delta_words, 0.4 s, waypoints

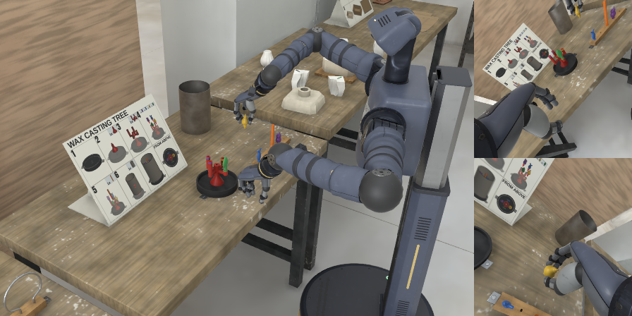R 34 925 1721, 4 100 -1, -84 4 55, 18, tips 15 28 124, 25 61 126, 6 61 125, -10 43 56, -22 42 51. L 61 924 1246, -1 100 0, 66 1 -75, 30, tips 15 -24 124, 24 -69 126, 6 -70 125, -10 -41 66, -21 -39 60. Base. Camera 1887, 0 54 84, 100 0 0

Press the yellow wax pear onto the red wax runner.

R left 63 up 1 near 125 tipnear 1 tipright 1 close 14t504522493i497487495m500491496r500500500l501499501 L right 0 tipaway 0 open 1t500500500r500500500l500500500 B500500500
